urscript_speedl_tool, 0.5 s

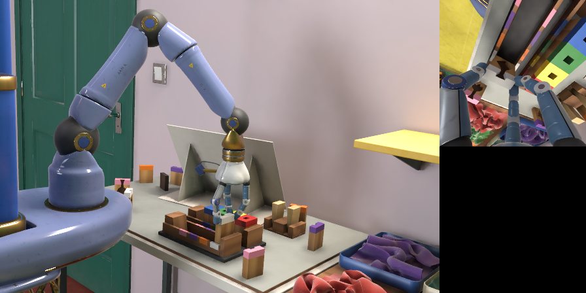R 55 453 1310, 2 100 -2, 67 0 74, 34, tips 0 -56 149, 7 7 147, -7 7 148. Base. Camera 574, 1 20 98, 100 -6 0

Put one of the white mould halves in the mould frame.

speedl(in_tool([-0.001, 0.002, 0.033, 0.00, 0.00, 0.00]), a=5)
rq_move(220)
set_thumb([0.000, 0.000, 0.000])
set_index([0.000, 0.000, 0.000])
set_middle([0.000, 0.000, 0.000])
set_base([0.000, 0.000, 0.000])
